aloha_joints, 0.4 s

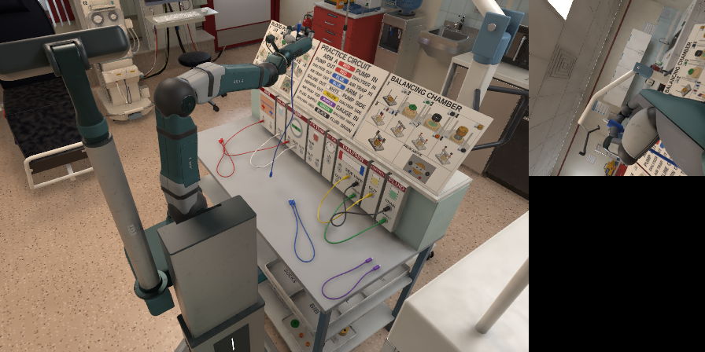R joints 71 -2 108 -32 106, 283 -552 1620, 78 -49 38, -51 -86 -5, 1, tips 21 34 106, 19 55 107, 6 45 63. Torso joints 772. Base. Camera -676 203 1978, 65 -42 -64, -54 -84 0
[1.234, -0.035, 1.882, -0.552, 1.854, 0.01, 0.021, 0.034, 0.106, 0.019, 0.055, 0.107, 0.006, 0.045, 0.063, 0.772, 0.000, 0.000, 0.000]

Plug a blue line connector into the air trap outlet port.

[1.143, 0.057, 1.773, -0.534, 1.856, 0.00, 0.021, 0.051, 0.096, 0.023, 0.037, 0.094, 0.006, 0.045, 0.062, 0.772, 0.000, 0.000, 0.000]
